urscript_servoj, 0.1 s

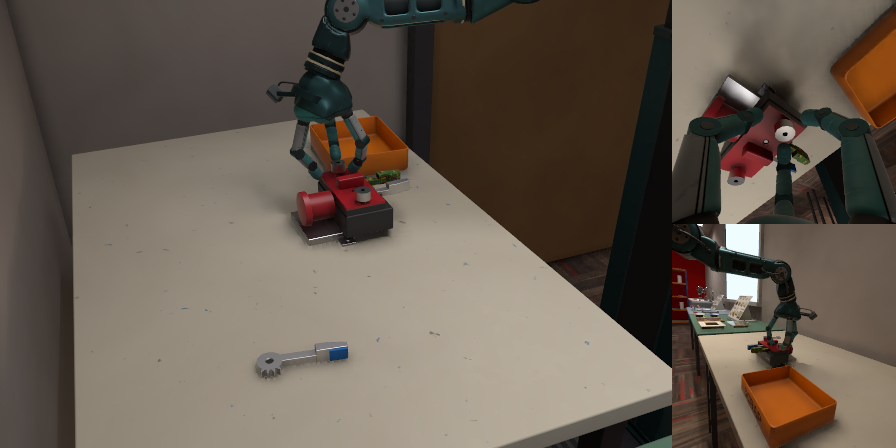R joints 18 23 62 18 -61 142, 514 -123 84, -17 -4 -99, -95 -25 17, 50, tips 0 -37 152, 27 16 152, -27 16 152. Torso joints 845. Base. Camera 782 850 535, -23 -84 -49, -96 28 -3
servoj([0.3121, 0.4086, 1.0816, 0.3135, -1.0565, 2.4806])
rq_move(169)
set_thumb([0.000, -0.037, 0.152])
set_index([0.027, 0.016, 0.152])
set_middle([-0.027, 0.016, 0.152])
set_torso([0.845])
set_base([0.000, 0.000, 0.0000])

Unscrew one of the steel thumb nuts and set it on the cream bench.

servoj([0.3120, 0.4083, 1.0823, 0.3140, -1.0571, 2.4797])
rq_move(181)
set_thumb([0.000, -0.032, 0.152])
set_index([0.024, 0.014, 0.151])
set_middle([-0.024, 0.014, 0.151])
